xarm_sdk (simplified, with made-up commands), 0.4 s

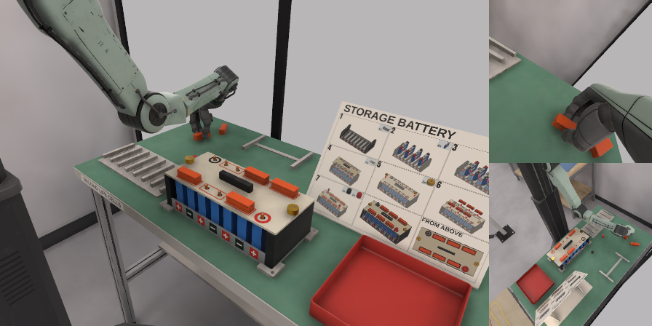R 632 155 888, 0 0 -100, 25 97 0, 15, tips 19 40 148, 32 74 150, 9 74 150, -13 49 75. Base. Camera -206 -645 1414, 71 51 -49, 59 -81 2
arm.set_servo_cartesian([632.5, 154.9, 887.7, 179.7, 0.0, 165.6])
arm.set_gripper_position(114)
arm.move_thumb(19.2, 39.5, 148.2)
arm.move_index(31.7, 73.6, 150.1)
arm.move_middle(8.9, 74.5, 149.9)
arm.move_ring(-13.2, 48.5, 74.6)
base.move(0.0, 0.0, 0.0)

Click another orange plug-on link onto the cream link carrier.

arm.set_servo_cartesian([632.5, 154.7, 917.9, 179.7, 0.0, 165.6])
arm.set_gripper_position(5)
arm.move_thumb(24.1, 75.6, 131.8)
arm.move_index(28.0, 53.6, 143.0)
arm.move_middle(6.9, 55.3, 140.6)
arm.move_ring(-13.2, 49.5, 70.6)
base.move(0.1, 0.0, 0.0)
